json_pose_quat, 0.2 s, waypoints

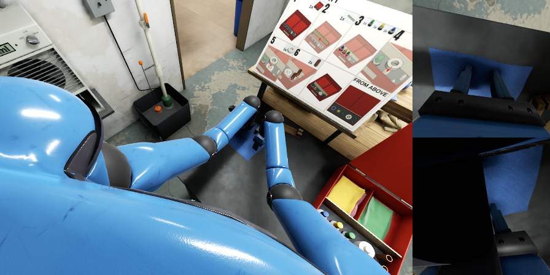R 575 -39 13, 0 0 -100, 93 -36 0, 43. L 616 67 13, 0 0 -100, 93 -37 0, 43. Base. Head 26 60. Camera 88 29 800, 45 22 -87, 44 -90 0
{"right": {"position": [0.575, -0.039, 0.013], "rotation": [0.001, 0.826, 0.564, -0.001], "gripper": 0.043}, "left": {"position": [0.616, 0.067, 0.013], "rotation": [0.001, 0.827, 0.562, 0.002], "gripper": 0.043}, "base": [0.000, 0.000, 0.000], "head": [0.451, 1.050]}

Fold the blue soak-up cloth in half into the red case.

{"right": {"position": [0.577, -0.039, 0.010], "rotation": [0.002, 0.827, 0.563, -0.001], "gripper": 0.036}, "left": {"position": [0.617, 0.067, 0.010], "rotation": [0.002, 0.827, 0.562, 0.001], "gripper": 0.035}, "head": [0.449, 1.050]}
